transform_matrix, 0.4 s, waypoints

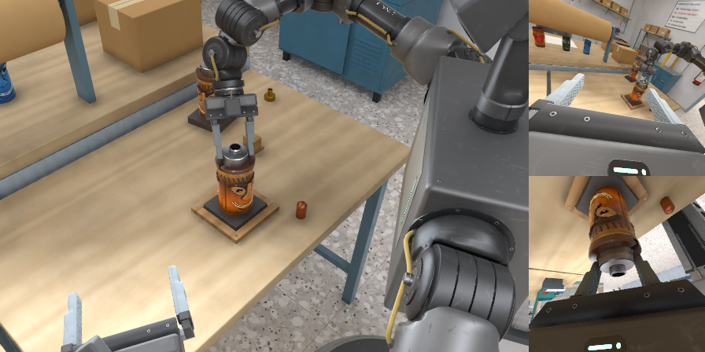R 490 -124 185, -29 50 -81, -87 -50 0, 58. L 454 364 348, 56 -83 -7, -82 -56 10, 110. Base. Camera 205 648 860, 20 -71 -67, -95 -30 4
right matrix: 0.404 -0.867 -0.292 0.490 -0.706 -0.499 0.503 -0.124 -0.581 0.003 -0.814 0.185; gripper: 0.058
left matrix: 0.121 -0.821 0.558 0.454 -0.002 -0.562 -0.827 0.364 0.993 0.099 -0.070 0.348; gripper: 0.110
base: 0.000 0.000 0.000

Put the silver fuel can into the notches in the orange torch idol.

right matrix: 0.405 -0.867 -0.291 0.491 -0.700 -0.499 0.511 -0.124 -0.588 -0.003 -0.809 0.184; gripper: 0.076
left matrix: 0.121 -0.821 0.558 0.453 -0.002 -0.562 -0.827 0.364 0.993 0.099 -0.070 0.348
base: 0.000 0.000 0.001
